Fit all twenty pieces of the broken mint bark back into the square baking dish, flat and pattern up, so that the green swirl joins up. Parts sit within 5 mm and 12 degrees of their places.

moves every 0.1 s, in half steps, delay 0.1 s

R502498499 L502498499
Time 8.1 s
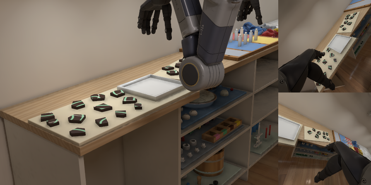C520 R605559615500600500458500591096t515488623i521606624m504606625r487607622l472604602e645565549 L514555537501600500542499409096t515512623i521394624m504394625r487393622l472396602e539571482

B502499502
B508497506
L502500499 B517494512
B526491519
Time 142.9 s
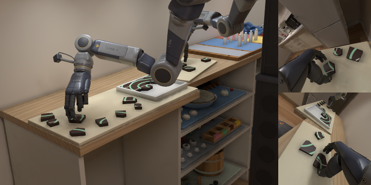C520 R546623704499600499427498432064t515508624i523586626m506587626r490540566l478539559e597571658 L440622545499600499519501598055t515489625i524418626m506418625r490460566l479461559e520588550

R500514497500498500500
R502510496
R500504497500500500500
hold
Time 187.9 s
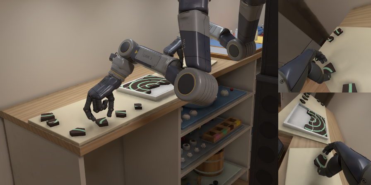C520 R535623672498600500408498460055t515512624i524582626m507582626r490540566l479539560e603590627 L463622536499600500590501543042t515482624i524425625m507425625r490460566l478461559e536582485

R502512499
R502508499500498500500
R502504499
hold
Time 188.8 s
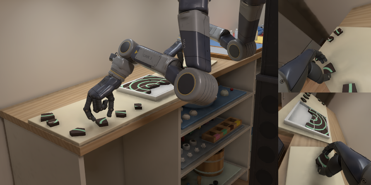C520 R535626672498600499409498459047t515515624i524578626m506577626r490540566l479539560e603590627 L463622536499600500590501543042t515482624i524425625m507425625r490460566l478461559e536582485

Rt500504500i500494500m500494500
Rt500499500i500494500m500500499
Rt500502499i500498499m500498499
Rt500508499i500497499m500496499r500500499l500501498
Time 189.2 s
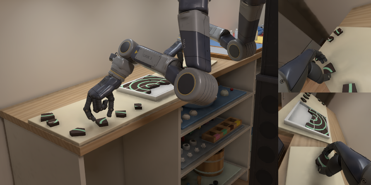C520 R535626672498600499409498459044t515515625i524573626m507575625r490540566l479539560e603590627 L463622536499600500590501543042t515482624i524425625m507425625r490460566l478461559e536582485

Rt501512499i500497499m500495499r500500497l501500497
Rt501510499l501500497
Rt501510499i499496499m500495499r500500497l501500497
Rr500500497
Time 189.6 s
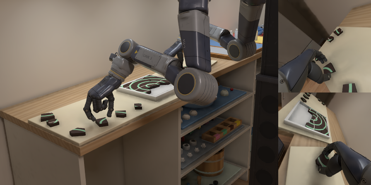C520 R535626672498600499409498459042t515516624i524573625m507574625r490540563l479539557e603590627 L463622536499600500590501543042t515482624i524425625m507425625r490460566l478461559e536582485

Rl500500498
Rr500500497l500500498
hold
Rr500501497l500501498
R503492500
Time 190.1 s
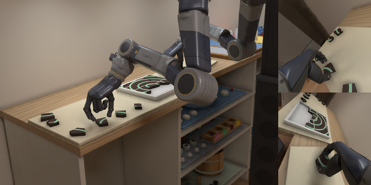C520 R535626672498600500409498459042t515516624i524573625m507574625r490540559l479539554e603590627 L463622536499600500590501543042t515482624i524425625m507425625r490460566l478461559e536582485

R502482499
R499466496500504500500r500501498l500501499
R497454490500506500500
R491454471500514500500
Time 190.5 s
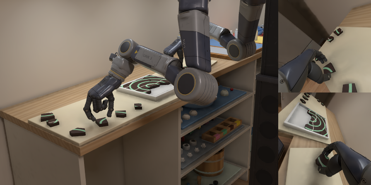C520 R535620672498600500408498461042t515516624i524573625m507574625r490541557l478541552e602590627 L463622536499600500590501543042t515482624i524425625m507425625r490460566l478461559e536582485

R484460450500524500500r499502499l500501499
R481470440500530500500
R478478437500532500500
R478486437500532500500
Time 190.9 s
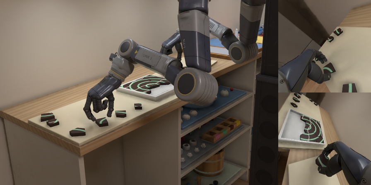C520 R531613661498600500402498479042t515516624i524573625m507574625r490543556l478542551e604593618 L463622536499600500590501543042t515482624i524425625m507425625r490460566l478461559e536582485

R478492440500532500500
R479494442500532500500
R479494442498532501500
R479494442498532501500
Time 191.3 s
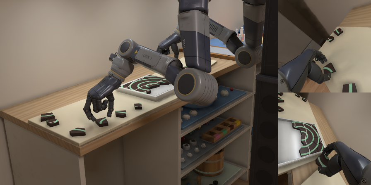C520 R526611648499600500400498504042t515516624i524573625m507574625r490543556l478542551e608594609 L463622536499600500590501543042t515482624i524425625m507425625r490460566l478461559e535582485

R476494441500532500500
R475496440500532500500
R477498439500532500500
R478498440500532500500
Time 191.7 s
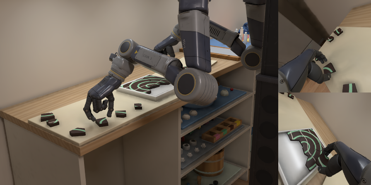C520 R520610635499600501404499528042t515516624i523573625m507574625r490543556l478542551e611594606 L463622536499600500590501543042t515482624i524425625m507425625r490460566l478461559e535582485

R478500440500532500500
R478504440500532500500
R478506440498532501500
R479508442498532501500
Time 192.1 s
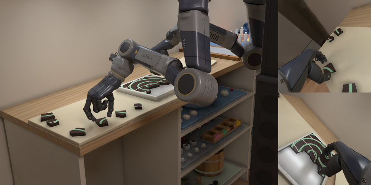C520 R514611621499600501414499550042t515516624i523573625m507574625r490543556l478542551e607594609 L463622536499600500590501543042t515482624i524425625m507425625r490460566l478461559e535582485

R480516443500532500500
R485530455500526500500
R493538470500516500500
R500532484498508501500
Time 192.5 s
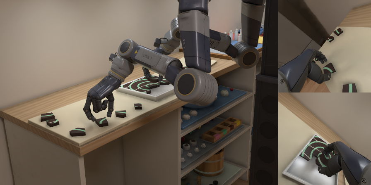C520 R510616611499600502426498567042t515516624i523573625m507574625r490543556l478542551e601593612 L463622536499600500590501543042t515482624i524425625m507425625r490460566l478461559e535582485

R503520495
hold
hold
Rt500509499i500496500m499494498
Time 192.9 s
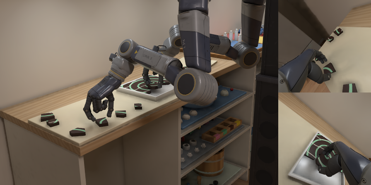C520 R510620609499600501428498569042t515516624i523573625m507574625r490543556l478542551e602594611 L463622536499600500590501543042t515482624i524425625m507425625r490460566l478461559e536582485

hold
hold
R502500499500498500500
R502502499500494500500
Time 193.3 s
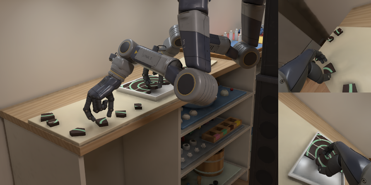C520 R510620609499600501427498569042t515516624i524573626m506574625r490543556l478542551e602594611 L463622536499600500590501543042t515482624i524425625m507425625r490460566l478461559e535582485

R503502497
R504504499500498500500
R503504500500498500500
R501504502
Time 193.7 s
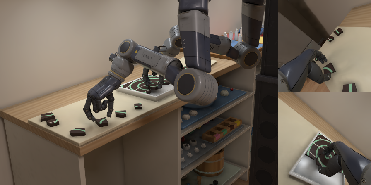C520 R510621609499600501425499567042t515516624i524573626m506574625r490543556l478542551e603594611 L463622536499600500590501543042t515482624i524425625m507425625r490460566l478461559e535582485

hold
R502502499
hold
R501498502
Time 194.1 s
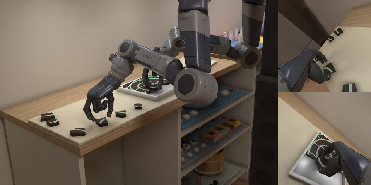C520 R510621609499600501425499566042t515516624i524573626m506574625r490543556l478542551e603594611 L463622536499600500590501543042t515482624i524425625m507425625r490460566l478461559e535582485

hold
hold
R500498500
hold
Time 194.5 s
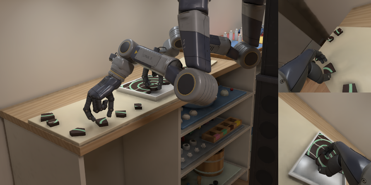C520 R509621609499600501425499566042t515516624i524573626m506574625r490543556l478542551e603594611 L463622536499600500590501543042t515482624i524425625m507425625r490460566l478461559e535582485

hold
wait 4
Rt500505500i500498500m500497500
Rt500499500i500499500m500499500
Rt500499500i500502500m500502500
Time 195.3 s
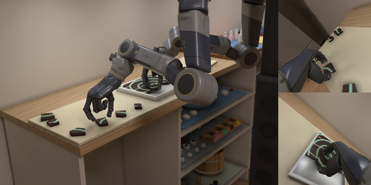C520 R509621609499600501425499566043t515515625i524573626m506574625r490543556l478542551e603594611 L463622536499600500590501543042t515482624i524425625m507425625r490460566l478461559e535582485

Rt500498500i500503500m500503500
Rt500497500i500505500m500504500
Rt500496500i500508500m500506500r500499502l500499501
Rt500498500i500506500r501497503l500500503
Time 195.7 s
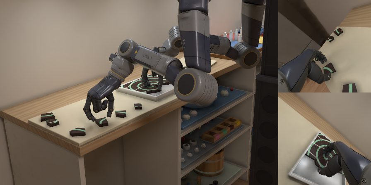C520 R509621609499600501425499566052t515512625i524579626m506578625r490543556l478542551e603594611 L463622536499600500590501543042t515482624i524425625m507425625r490460566l478461559e535582485

Rr500499505l500499504
Rr500499503l501498506
Rr500501505
Rr500499505l500500502
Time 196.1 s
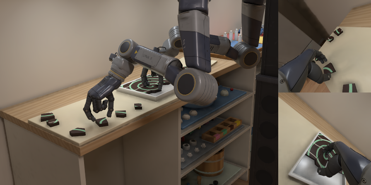C520 R509621609499600501425499566056t515511625i524582626m506581625r490541561l478539557e603594611 L463622536499600500590501543042t515482624i524425625m507425625r490460566l478461559e535582485

Rt500501500l500500502
Rr500500502
Rr500500501
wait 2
R503494500
R504488502
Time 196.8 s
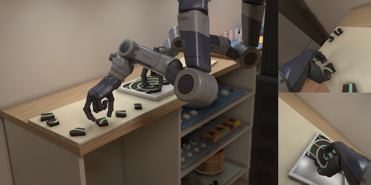C520 R509621609499600501425499566055t515512625i524582626m506581625r490540566l478539559e603594611 L463622536499600500590501543042t515482624i524425625m507425625r490460566l478461559e535582485

R508476509500506500500
R514466520500512500500
R523468533500520500500
R529476546500528500500
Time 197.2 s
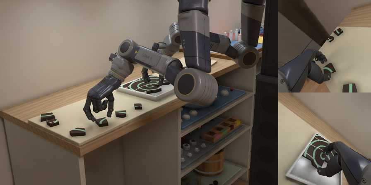C520 R511615612499600501430499571055t515512625i524582626m506581625r490540566l478539559e602594612 L463622536499600500590501543042t515482624i524425625m507425625r490460566l478461559e535582485

R533484551500532500500
R533490551500532500500
R531492552500532500500
R533494554502532499500
